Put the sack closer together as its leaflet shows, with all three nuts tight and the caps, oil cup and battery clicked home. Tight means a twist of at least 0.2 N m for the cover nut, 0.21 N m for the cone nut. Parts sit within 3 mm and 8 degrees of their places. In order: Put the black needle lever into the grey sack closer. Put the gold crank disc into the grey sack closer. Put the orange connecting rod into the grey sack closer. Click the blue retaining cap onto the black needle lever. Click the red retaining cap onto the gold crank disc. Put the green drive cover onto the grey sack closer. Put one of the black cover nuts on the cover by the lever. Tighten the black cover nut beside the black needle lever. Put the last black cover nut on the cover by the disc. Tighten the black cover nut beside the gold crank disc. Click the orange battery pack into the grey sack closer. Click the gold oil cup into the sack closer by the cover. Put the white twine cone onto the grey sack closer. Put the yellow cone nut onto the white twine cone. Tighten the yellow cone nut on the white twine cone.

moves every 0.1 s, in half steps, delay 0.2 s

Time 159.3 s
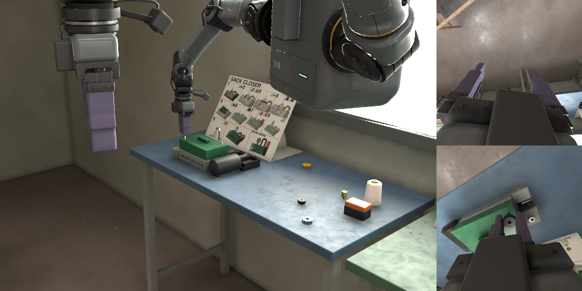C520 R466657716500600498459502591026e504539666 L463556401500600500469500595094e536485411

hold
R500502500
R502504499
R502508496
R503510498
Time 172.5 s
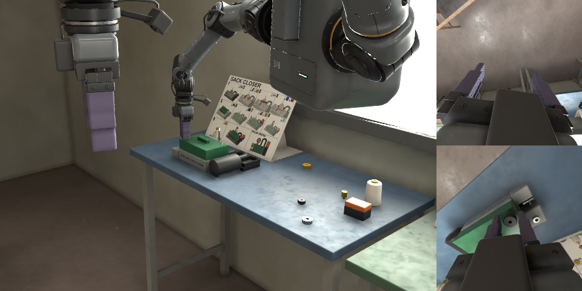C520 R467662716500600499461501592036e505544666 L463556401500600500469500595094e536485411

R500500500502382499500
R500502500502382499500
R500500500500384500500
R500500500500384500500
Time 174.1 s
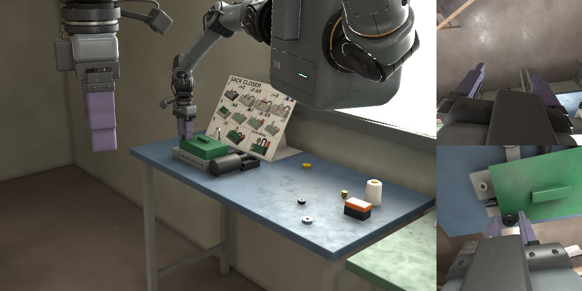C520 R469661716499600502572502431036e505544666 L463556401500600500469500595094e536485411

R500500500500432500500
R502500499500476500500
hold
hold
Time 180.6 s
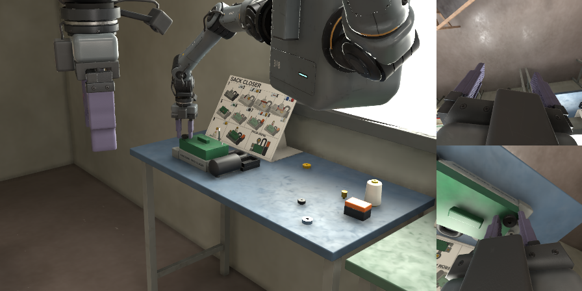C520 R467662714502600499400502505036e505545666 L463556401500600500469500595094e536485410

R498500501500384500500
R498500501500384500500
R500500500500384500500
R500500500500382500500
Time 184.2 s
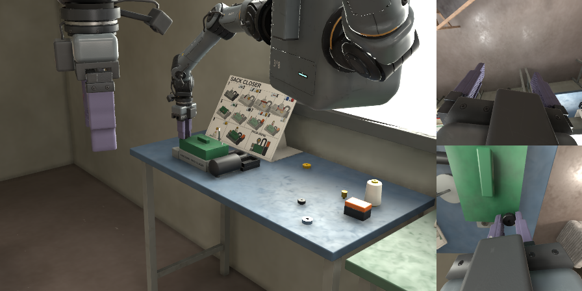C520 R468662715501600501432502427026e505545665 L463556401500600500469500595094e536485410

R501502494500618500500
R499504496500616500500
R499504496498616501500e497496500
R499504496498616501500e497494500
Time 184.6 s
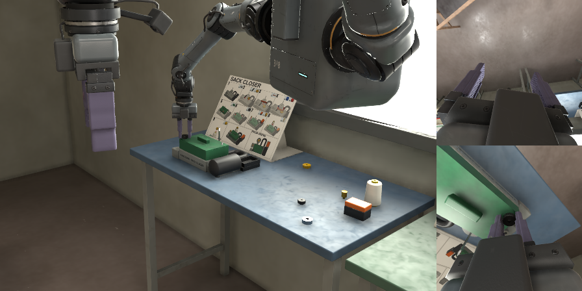C520 R467662715502600500400502507026e505545666 L463556401500600500469500595094e536485410

R499502496498616501500
R498502497500616500500
R496502495500616500500
R498502497500616503500
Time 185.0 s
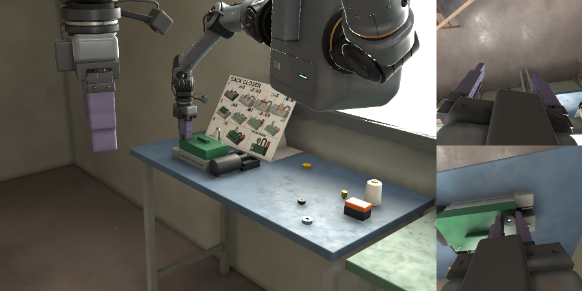C520 R467662716501600499442502581026e505545666 L463556401500600500469500595094e536485411

R496502498500616503500
R496502498501616502500
R496502498501616502500
R496502498500616500500e508516501
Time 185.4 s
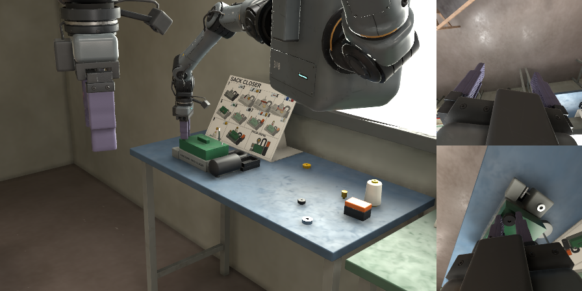C520 R467662717499600499526502596026e505544666 L463556401500600500469500595094e536485411

R497502500500616500500e513524500
R496502501501616502500e517534499
R495500504501614502500e520552497
R498502501501578502500e515546496
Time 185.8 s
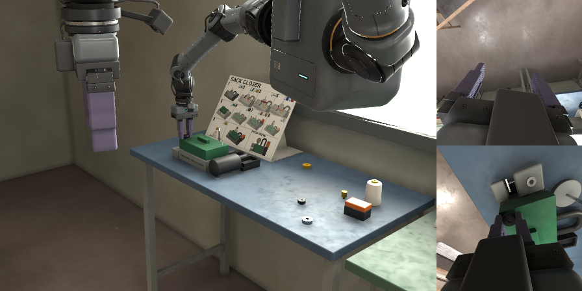C520 R468662717499600500591501541026e506547666 L463556401500600500469500595094e536485411

R498502501501530502500
hold
hold
R498502501500500500514
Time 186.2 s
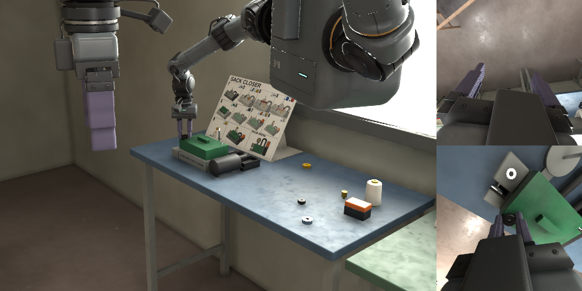C520 R469662717499600501600501496026e509554665 L463556401500600500469500595094e536485411

R498502501500500500510
Re504510499
R498502501501490502500
R498502501500450500500
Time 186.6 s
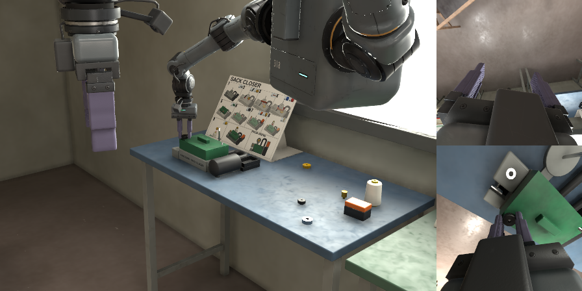C520 R469662717499600501600501496026e508555665 L463556401500600500469500595094e536485410

R498498501500406500500
R498498501500388500500
R503500500500384500500
R500500500500384500500
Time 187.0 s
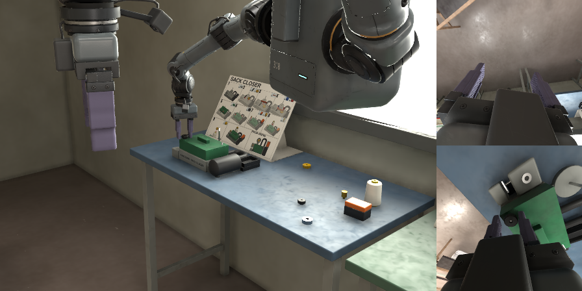C520 R467662717498600500590502543036e508553665 L463556401500600500469500595094e536485411

R500502500500384500500
R500502500500384500500
R500500500500384500500
R500500500500384500500
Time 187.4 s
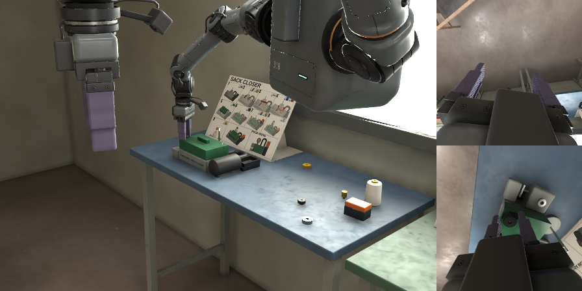C520 R467662717499600499524502597036e507548666 L463556401500600500469500595094e536485411

R498500501502384499500
R498500501502384499500
R500500500500384500500
R500498500500384500500
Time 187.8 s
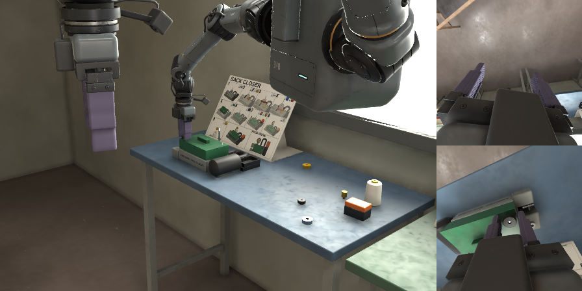C520 R466662715501600499440501580036e505546666 L463556401500600500469500595094e536485411

R500500500500384500500
R500502500500384500500
R500500500500384500500
R499500498500382500500
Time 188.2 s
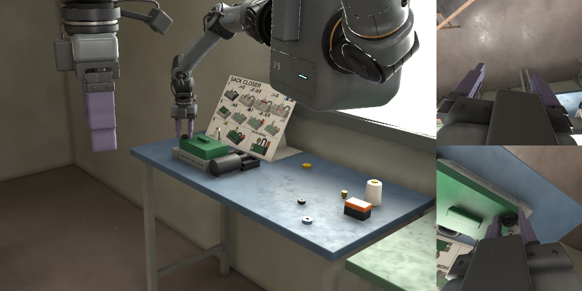C520 R467662714501600500400501504036e505545666 L463556401500600500469500595094e536485411

R500500500500382500500
R500500500500384500500
R500500500500384500500
R500500500500384500500
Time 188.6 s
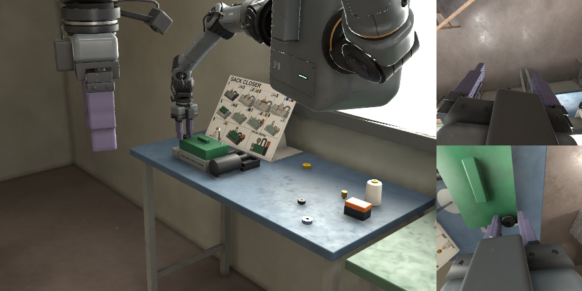C520 R468662714501600501434502425036e505545665 L463556401500600500469500595094e536485411

R500500500500384500500
R500500500500384500500
R501500502500384500500
R500500500500382500500
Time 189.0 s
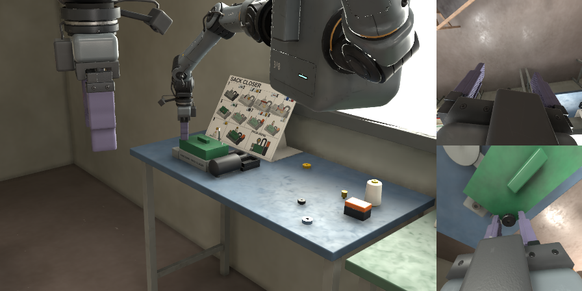C520 R469662715500600502516502401036e505545665 L463556401500600500469500595094e536485411

R500500500500390500500
R500500500500428500500
R500500500500468500500
R500500500500486500500
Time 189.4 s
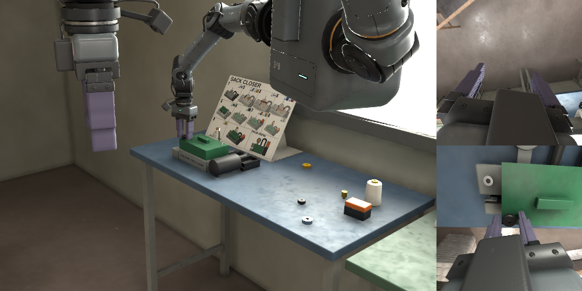C520 R469662716499600501583502444036e504545665 L463556401500600500469500595094e536485411

R500500500500488500500
R500500500500488500500
R500500500500490500500
R500500500500490500500
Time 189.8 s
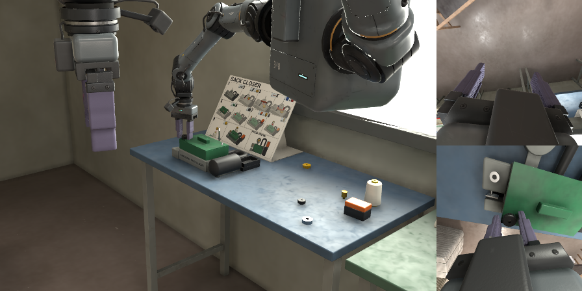C520 R469662717499600501590502456036e504545665 L463556401500600500469500595094e536485411

R500500500500488500500
R500500500500488500500
R500500500500490500500
R500500500500490500500
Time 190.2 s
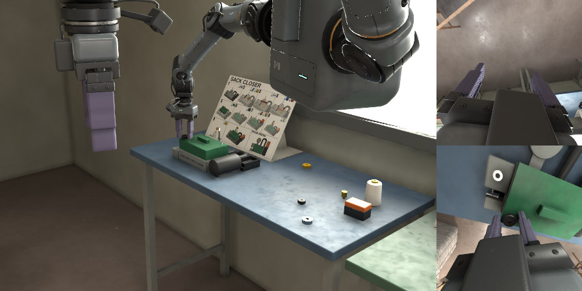C520 R469662717498600501593502464036e504545665 L463556401500600500469500595094e536485411

R500500500500488500500
R500500500500488500500
R500498500500490500500
R500498500500490500500
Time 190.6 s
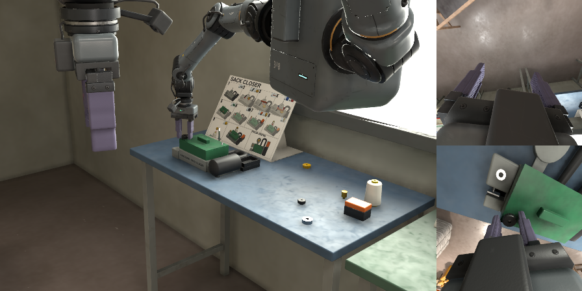C520 R469662717498600501596502472036e504545665 L463556401500600500469500595094e536485411

R500500500500488500500
R499502498500488500500
R499500498500488500500
R499500498500488500500
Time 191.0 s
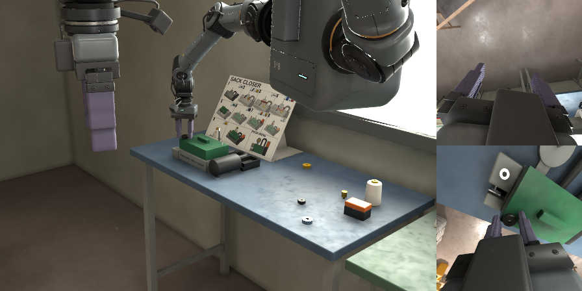C520 R469662717498600501598502480036e504544665 L463556401500600500469500595094e536485411

R500500500500490500500
R500500500500494500500
hold
hold
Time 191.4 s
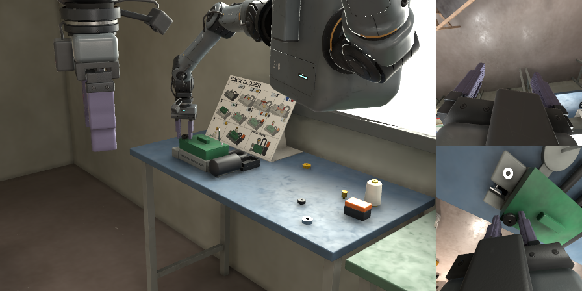C520 R468662717498600501599502488036e504544665 L463556401500600500469500595094e536485411

hold
R500500500500500500464
hold
hold
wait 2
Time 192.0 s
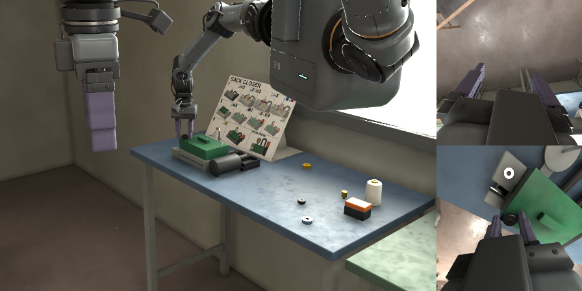C520 R468662717498600501599502489035e504544665 L463556401500600500469500595094e536485411

hold
R497500500500514500500
R498500501500558500500
R500500500500596500500
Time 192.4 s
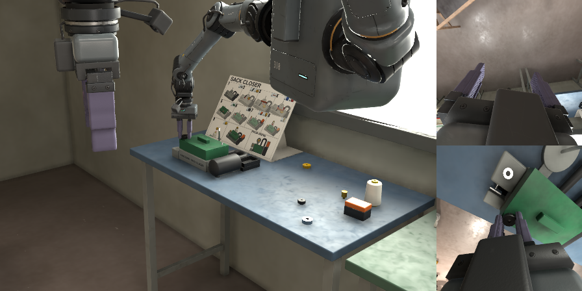C520 R469662717498600501599502487026e504544665 L463556401500600500469500595094e536485411

R500500500500610500500
R499500498500614500500
R499500498500614500500
R500500497500612500500
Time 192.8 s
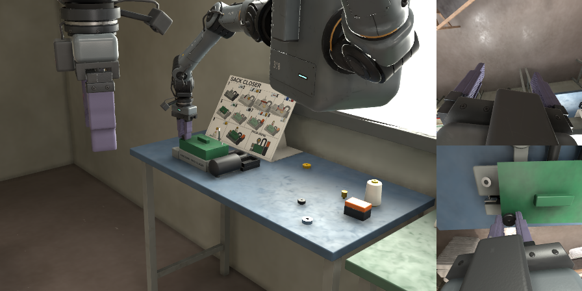C520 R469662716499600502567502426026e504544665 L463556401500600500469500595094e536485411

R500500497498614501500
R502500496498614501500
R502500496500614500500
R501500494499614498500
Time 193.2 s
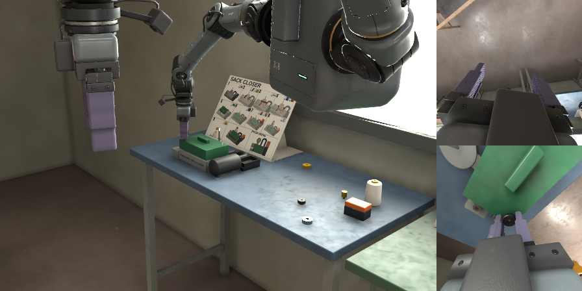C520 R469662715500600502487502401026e505545665 L463556401500600500469500595094e536485411

R501500494497614500500
R501500494498612501500
R499500493498612501500
R499500493497612500500
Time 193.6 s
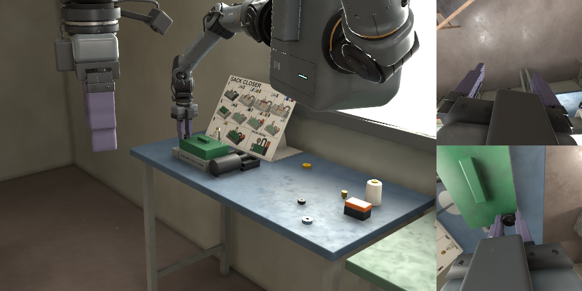C520 R468662715501600501416502445026e505545665 L463556401500600500469500595094e536485411

R499500493497614500500
R499500493497614502500
R497500493497614502500
R497500493498612501500
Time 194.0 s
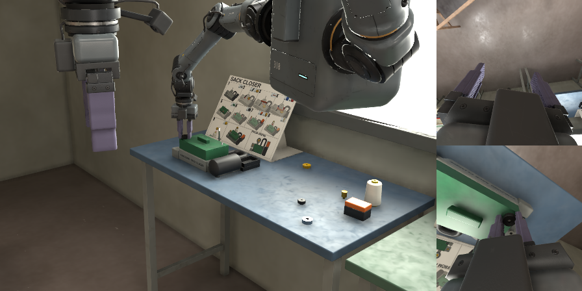C520 R467662715502600500404501527026e505545665 L463556401500600500469500595094e536485411

R495500494498612501500
R495500494497614502500
R495500494497614502500
R493500495498614501500
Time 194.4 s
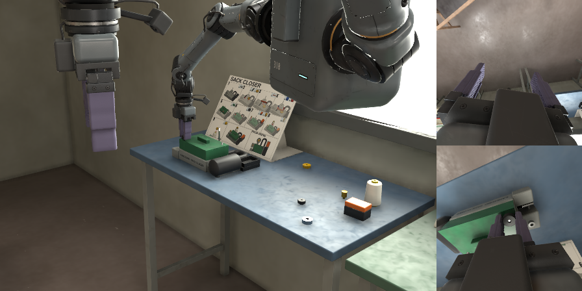C520 R467662716501600500458501591026e505545666 L463556401500600500469500595094e536485411

R493500495498612501500
R498500497500612503500
R498500494498614501500
R498500494498602501500
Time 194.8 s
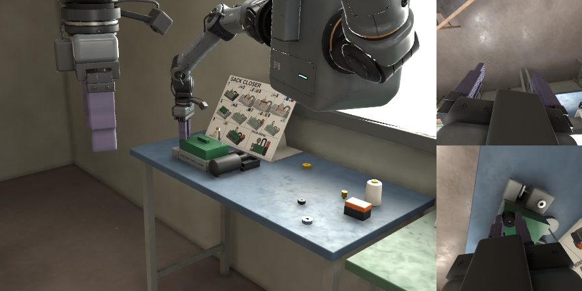C520 R467662717499600499541501591024e505546665 L463556401500600500469500595094e536485411

R498500494498560501500
hold
hold
R496500495498548501500e500502500
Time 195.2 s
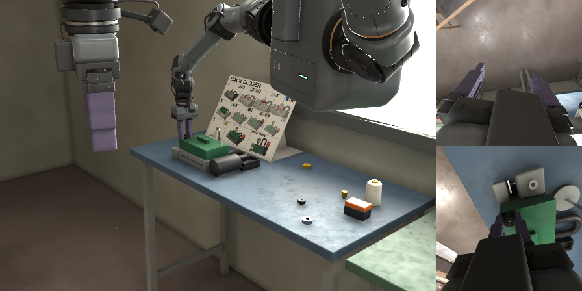C520 R468662717498600500583501556024e506546666 L463556401500600500469500595094e536485411

R496500495498586501500e506510501
R496500495498566501500
hold
hold
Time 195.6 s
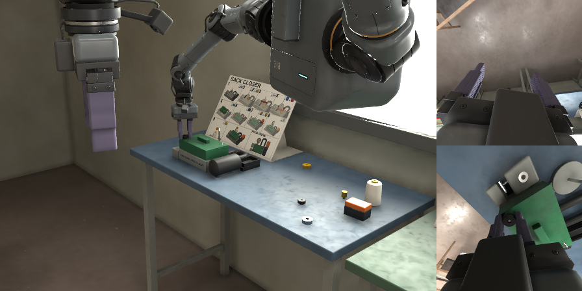C520 R468662717499600501598501522026e506546666 L463556401500600500469500595094e536485411

hold
R496500498498502501518
hold
hold
hold
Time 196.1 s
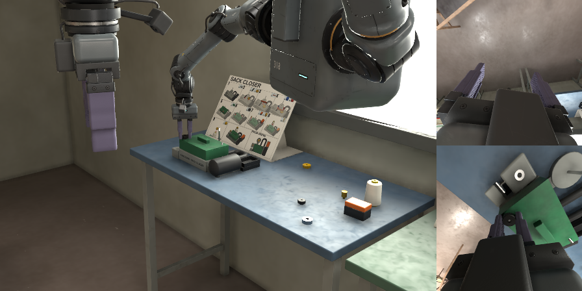C520 R468662717499600500599501517026e506547666 L463556401500600500469500595094e536485411

hold
hold
hold
hold
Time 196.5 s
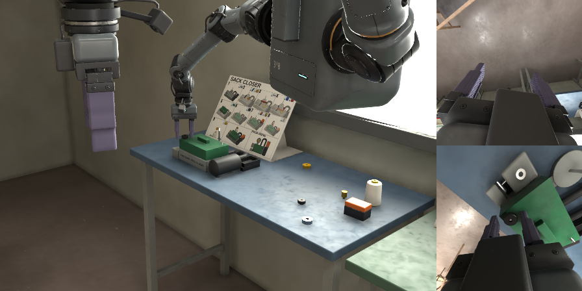C520 R468662717498600500599502517044e506547666 L463556401500600500469500595094e536485411

hold
Re494490499
hold
hold
Re494490499
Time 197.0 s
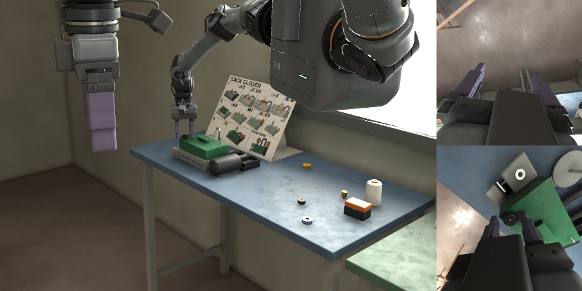C520 R468662717498600500599502517044e506547666 L463556401500600500469500595094e536485411

hold
hold
hold
hold
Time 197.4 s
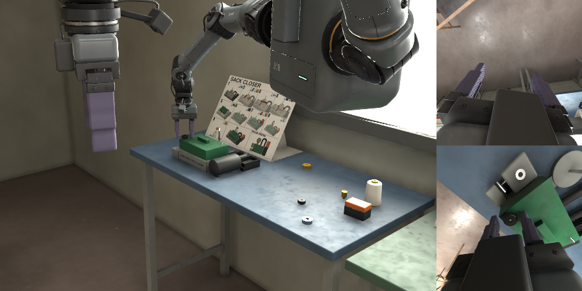C520 R468662717498600500599502517044e505545666 L463556401500600500469500595094e536486411

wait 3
Re499500498
hold
hold
R504484499e498474501 Le500502500
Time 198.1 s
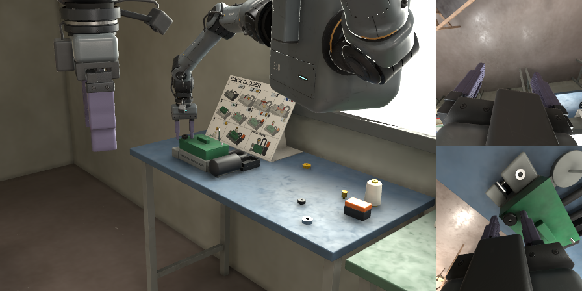C520 R468662717498600500599502517044e505545666 L463556401500600500469500595094e536485411

R507466497500496500500e504450505 Le499500496
R522462483501474502500e517430509
R554468462500448500500
R586476441500420500500
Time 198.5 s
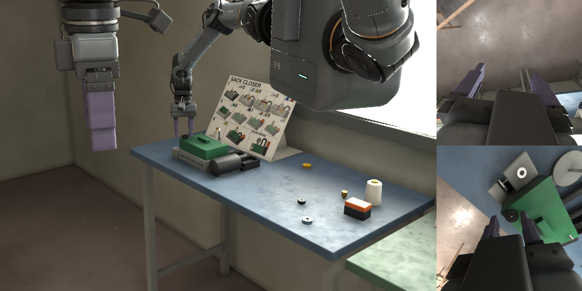C520 R467660716498600500598502519044e504542666 L463556401500600500469500595094e536485411

R602492429499404498500
R585502430499406498500
R564502436500408500500
R565502440500408500500
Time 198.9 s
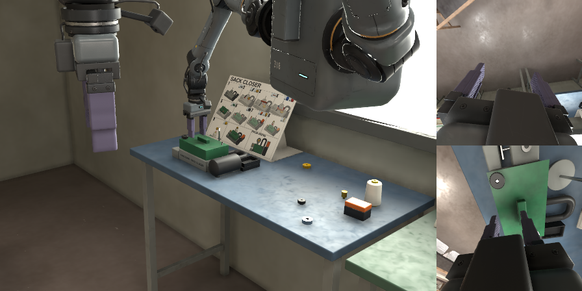C520 R482656703498600499571502570044e509524667 L463556401500600500469500595094e536485410

R566502442499408498500
R563504442499408498500
R560508444500408500500
R559514445500408500500
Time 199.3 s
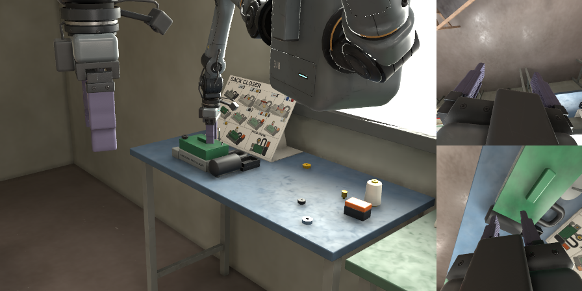C520 R495656689499600498509502600044e509516665 L463556401500600500469500595094e536485410

R557516447500406500500
R555518451500406500500
R554518452499408498500
R554518449499408498500
